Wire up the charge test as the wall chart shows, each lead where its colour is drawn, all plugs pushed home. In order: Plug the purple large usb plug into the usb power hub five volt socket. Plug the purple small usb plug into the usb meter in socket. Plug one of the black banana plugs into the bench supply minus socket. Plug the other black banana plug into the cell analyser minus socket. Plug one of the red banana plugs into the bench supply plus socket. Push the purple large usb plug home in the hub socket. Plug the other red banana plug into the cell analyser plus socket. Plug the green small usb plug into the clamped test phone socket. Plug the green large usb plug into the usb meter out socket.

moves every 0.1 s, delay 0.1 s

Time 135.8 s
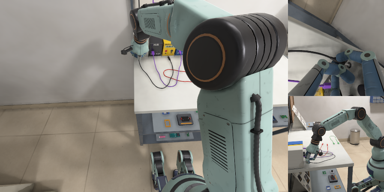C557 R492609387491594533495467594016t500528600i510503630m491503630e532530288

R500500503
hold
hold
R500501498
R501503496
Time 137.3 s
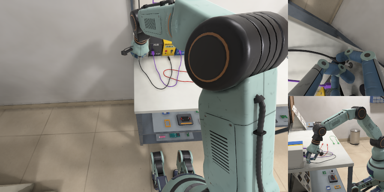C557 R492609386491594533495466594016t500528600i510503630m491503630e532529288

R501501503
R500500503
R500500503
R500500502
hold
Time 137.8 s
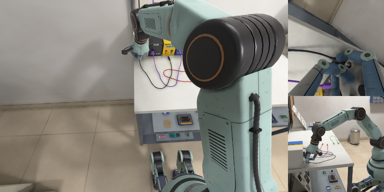C557 R493609387491594533495467594016t500528600i510503630m491503630e532530289

hold
R500499501503501500500
R500498501506501501500
R499497501507500501500
R499497501508500501500
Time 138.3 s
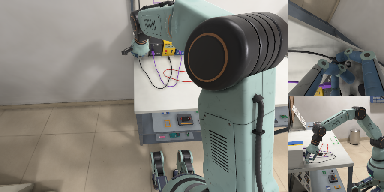C557 R493609387490592538496461592016t500528600i510502630m491503630e532528286

R499497501508501501500
R499497501507501500500
R499496502507500500500
R499497502507500501500
hold
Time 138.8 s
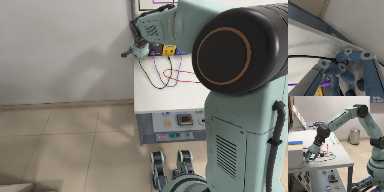C557 R492608388490587549496451587016t500528600i510502630m491502630e533525283

R500498501
hold
hold
R500499501
R500499502
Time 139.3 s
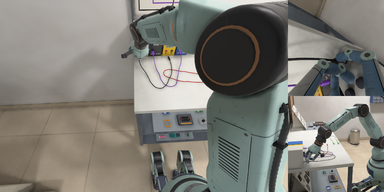C557 R492607388490585552497448585016t500528600i510502629m490502629e534524282

R500500504
R501500504
hold
hold
R500500501
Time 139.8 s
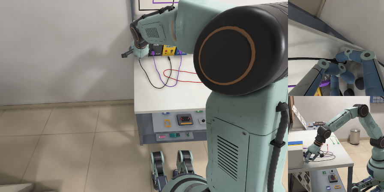C557 R492607389490585552497448585016t500528600i510502629m490502629e533525283

hold
Rt500500502i510506504m490506505
Ri512510508m488510508
Ri511511508m489512508
Rt500500498i504505505m495507505
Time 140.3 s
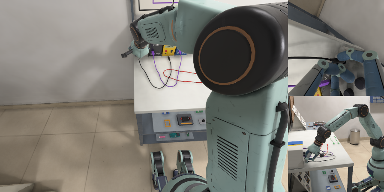C557 R492607389490585552497447585025t500528602i516507633m485506633e533525283

Ri496498503m504499503
Rm507496502
Ri496497503m507496502
Ri498499503m505496502
Rt500500501i499499503m500500503
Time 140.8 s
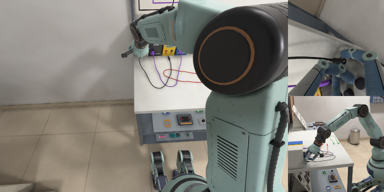C557 R492607389490585552497448585025t500528600i517509640m487508639e533525283

Rt500500502i500500503m498502504
Ri500500503m496503504
Rt500500502i501501503m496503504
Ri502501503m497502503
R501499497503501499500i501501502m498501502
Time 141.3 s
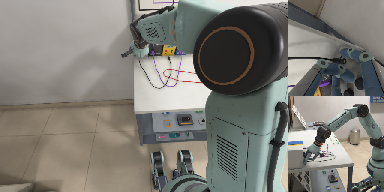C557 R492607389490585552497448585029t500528602i517510645m483510645e533525283

R502497491507502499500m497502503
R501496486509502497500m499501501
R500496484509503495500
R499497488507502496500m501499499
hold
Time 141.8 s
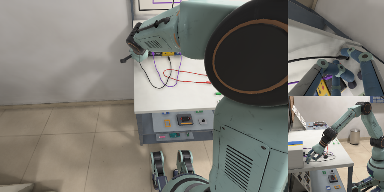C557 R493605384497577564497436577031t500528603i518510647m481511647e534520276

R500500499501500499500
hold
hold
hold
Ri493496501m507496501
hold
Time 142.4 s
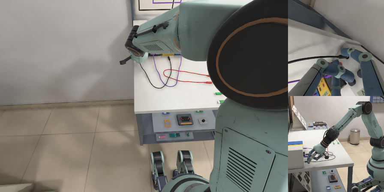C557 R493605383497576564496435576030t500528603i518510647m482510647e534519275

Ri493496501m508496501
Ri493496499m507496499
hold
Ri493496498m506497498
Ri491496497m507497497
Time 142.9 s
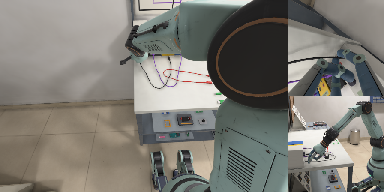C557 R493605383497576564496436576017t500528603i510505648m490505648e534519275

Ri489496495m509496495
Rt500500498i489496494m511496494
Ri489497494m513497493
Rt500500498i490499494m514497492
hold
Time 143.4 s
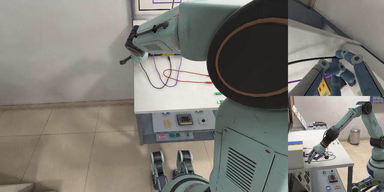C557 R493605383497576564496436576014t500528601i507503647m492503647e534520275

hold
Rt500500501i503502502m495502503
R500498501i506503504m491504506
R500497503t500500502i508504505m490505506
R500498505i507504504m491506505
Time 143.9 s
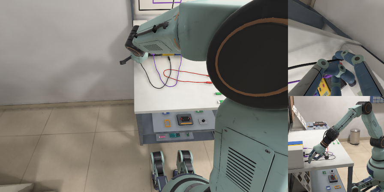C557 R493605384497576564496436576015t500528601i508504647m491504648e534520276

R500499506i503503501m498502501
R500500505t500500498i497500498m504498497
R500500500t500500497i495498497m507497496
Ri495497498m506497497
Ri491495495m509496495
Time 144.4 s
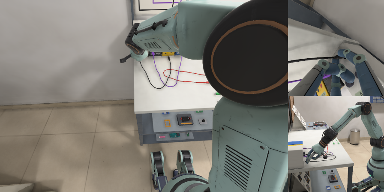C557 R493605385497577564496436576020t500528600i511506649m489506649e534520277

Rt500500501i488494493m512494493
Ri486493491m515493491
Rt500500502i483493491m517493491
Rt500500502i497500497m504500497
Ri502505499m497505499
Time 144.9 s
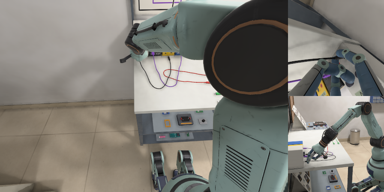C557 R493605385497576564496435576016t500528601i510503647m490503647e534520277

Ri505508500m495508500
Rt500500498i506509500m494508500
Ri508507501m492507501
Ri503501501m497501501
Ri500498500m500498500
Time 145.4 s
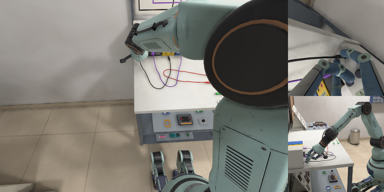C557 R493605385497576564496436576031t500528600i518513647m482512647e534520277

Ri498497500
Rt500500501
hold
Rt500500502
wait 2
R500500495
R500501491
R501501493
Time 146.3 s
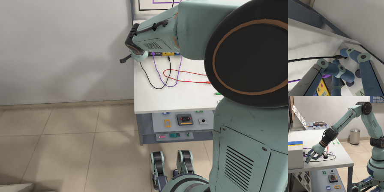C557 R493605384497576564496436576028t500528602i516510647m483510647e534519275

R500500498
R500500500
hold
Ri492495500m508495500
Rm507495501
Ri492495499m508495500
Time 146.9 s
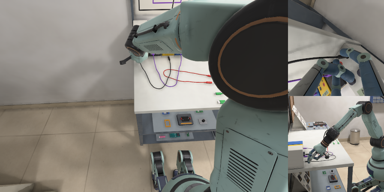C557 R493605383497576564496436576026t500528602i515509647m485509647e534519275

Ri495497499m506496499
Ri493496498m510495497
Ri491496497m512495495
Ri489496495m513496493
Rt500500499i487497494m514497493
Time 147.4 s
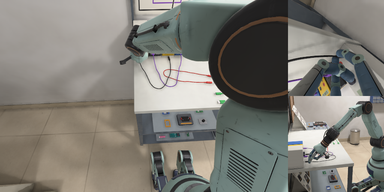C557 R493605383497576564496435576015t500528602i509503648m492503648e534519275

Ri486499493m513499493
Ri486500493m512501494
hold
hold
R500499502
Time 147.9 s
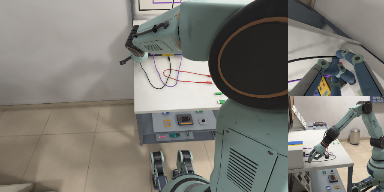C557 R493605383497576564496436576015t500528601i508504647m491504647e534519275

R499499504
R499499505
R499499505
hold
hold
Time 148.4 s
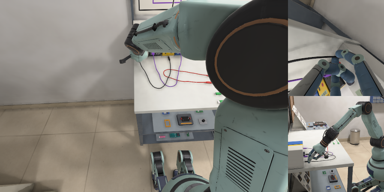C557 R492604384497577564496436576014t500528601i508503647m491503647e534520276

hold
Ri489496493m512496493
hold
Rt500500501i489497493m512497493
Ri489499494m511499494
hold
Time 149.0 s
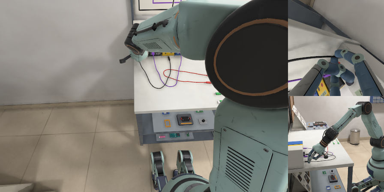C557 R492604384497576564496436576014t500528602i508501645m491500645e534520276

Rt500500498i489499494m511499494
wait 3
R500500501
R500499503
R500499505
R500499507
R500499508
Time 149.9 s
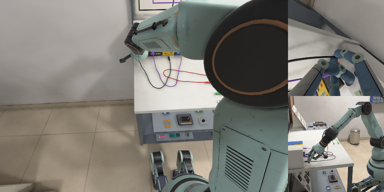C557 R492604386497577564496436577014t500528600i508498644m491498644e534521277

R500499508
R499499509
R499499510t500500499
R500499510
R500499509501500500500
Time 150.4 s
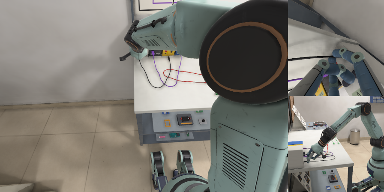C557 R492604388497577564496436577016t500528600i508494642m491494643e533522279

R500499509t500500501
hold
Rt500500502
hold
hold
R500502498
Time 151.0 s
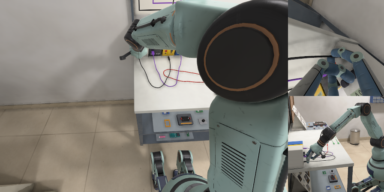C557 R492603389498577564496436576019t500528602i508492641m491491641e533522279

R500503491
R500503493
Rt500500498m511501495
R500500499t500500499i489498494m512498494
Ri489497493m512497492
